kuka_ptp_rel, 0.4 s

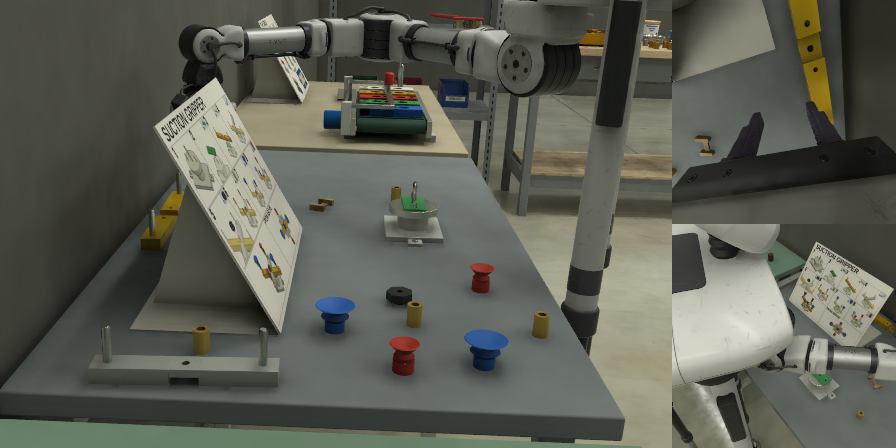R joints 32 92 -92 86 -88 89 -53, 802 110 88, -1 0 -100, 96 29 -1, 57. Torso joints 630. Base. Camera 84 1339 452, 33 -89 -31, -93 -36 3

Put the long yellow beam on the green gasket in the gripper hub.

PTP_REL {A1 -12.82, A2 -1.18, A3 -1.20, A4 -14.05, A5 -0.60, A6 -0.59, A7 -5.86}
